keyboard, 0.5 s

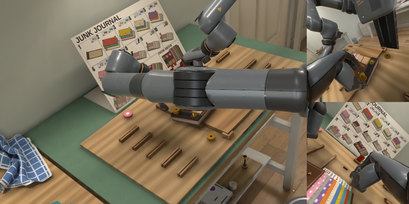R 41 725 1061, -5 100 5, -77 -7 63, 0, tips 35 45 86, 23 36 119, 6 43 75, -13 40 67. L -33 698 892, 20 98 -9, -91 15 -38, 44, tips 17 -16 123, 26 -77 125, 6 -77 125, -13 -40 67. Base. Camera 1581, -9 61 79, 99 14 0

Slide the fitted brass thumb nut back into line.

R> f12 s1 L> d2 f11 s1 x2 thumb 0 -1 -1 middle 0 1 0
